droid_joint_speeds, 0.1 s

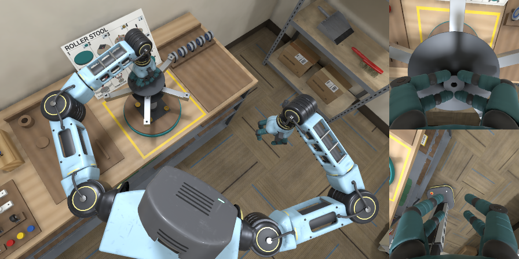R joints 102 67 -80 116 -76 107 -32, 404 -270 1126, 0 -1 -100, -12 -99 1, 36, tips 19 -26 131, 19 26 131, -19 26 131, -19 -26 131. L joints 96 41 -85 78 -88 99 1, 555 234 1072, 1 0 -100, 80 -60 1, 9, tips 19 12 107, 19 -13 107, -19 -9 108, -19 8 108. Torso joints 730. Base. Camera 83 10 1861, 36 -1 -93, 19 -98 9

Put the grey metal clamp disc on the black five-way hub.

[0.00, 0.01, 0.00, 0.00, 0.00, 0.00, 0.00, 0.68, 0.000, 0.000, 0.000, 0.000, 0.000, 0.000, 0.000, 0.000, 0.000, 0.000, 0.000, 0.000, 0.04, -0.05, 0.01, -0.07, 0.01, 0.04, -0.02, 1.00, 0.000, 0.000, 0.000, 0.000, 0.000, 0.000, 0.000, 0.000, 0.000, 0.000, 0.000, 0.000, -0.001, 0.000, 0.000, 0.00]
